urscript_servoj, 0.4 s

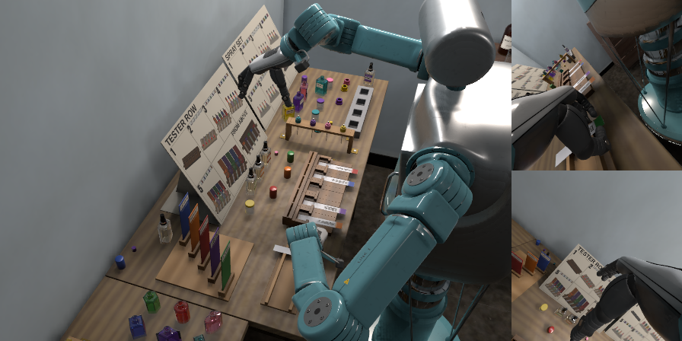R joints 101 6 -62 98 56 -115 76, 482 14 379, 0 0 -100, 100 0 0, 96, tips 15 -12 123, 21 106 124, 4 106 125. L joints 51 63 -85 127 68 -40 -29, 288 153 10, 0 0 -100, -5 100 0, 12, tips 18 -28 106, 17 -66 108, 6 -43 74. Torso joints 294. Base. Camera 148 934 1030, 27 -69 -67, -93 -36 0
servoj([1.7558, 0.1047, -1.0765, 1.7165, 0.9830, -2.0026, 1.3264]) # right
rq_move(0) # right
set_thumb([0.015, -0.012, 0.123]) # right
set_index([0.021, 0.106, 0.124]) # right
set_middle([0.004, 0.106, 0.125]) # right
servoj([0.8930, 1.0985, -1.4812, 2.2164, 1.1868, -0.7025, -0.5010]) # left
rq_move(224) # left
set_thumb([0.018, -0.028, 0.106]) # left
set_index([0.017, -0.066, 0.108]) # left
set_middle([0.006, -0.043, 0.074]) # left
set_torso([0.294])
set_base([0.000, 0.000, 0.0000])

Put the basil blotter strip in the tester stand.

servoj([0.8924, 1.0984, -1.4814, 2.2163, 1.1853, -0.7022, -0.5008]) # left
rq_move(230) # left
set_thumb([0.017, -0.029, 0.106]) # left
set_index([0.017, -0.064, 0.108]) # left
set_middle([0.006, -0.044, 0.074]) # left
